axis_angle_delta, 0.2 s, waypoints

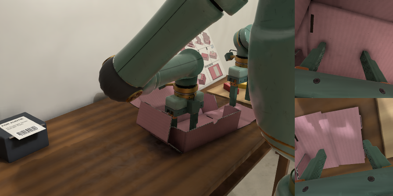R 387 -130 52, -1 1 -100, 15 -99 -1, 74. L 351 131 15, 0 0 -100, 15 -99 0, 69. Base. Camera -317 619 463, 81 -44 -38, -48 -88 0

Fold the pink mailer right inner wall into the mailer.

right position: 0.2 -0.3 -0.1; rotation: 0.97 0.19 0.17 0.4
left position: -0.1 0.1 -1.1; rotation: 0.43 0.71 0.56 0.2; gripper: 7.0
base: 0.0 0.0 0.0
